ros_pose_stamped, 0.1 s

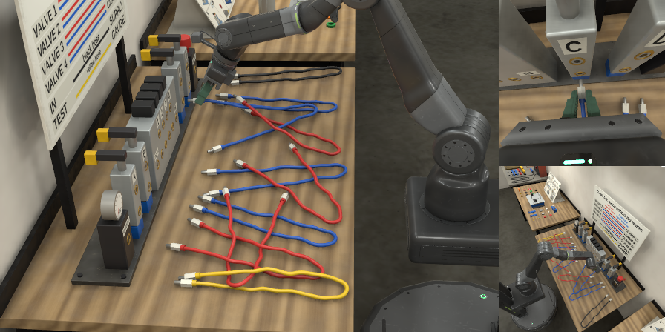R 707 -197 79, 53 1 -85, 1 -100 0, 15. Base. Camera 302 1563 1025, 13 -83 -54, -99 -13 -5
pose: {position: {x: 0.7067, y: -0.1966, z: 0.0786}, orientation: {x: -0.962, y: -0.006, z: -0.274, w: 0.004}}
gripper: {position: 0.0147}
base: {forward: 0.0000, left: 0.0000, turn_left: 0.000}

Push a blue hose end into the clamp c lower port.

pose: {position: {x: 0.7131, y: -0.1951, z: 0.0796}, orientation: {x: -0.961, y: -0.007, z: -0.275, w: 0.002}}
gripper: {position: 0.0002}
base: {forward: -0.0001, left: 0.0000, turn_left: 0.000}
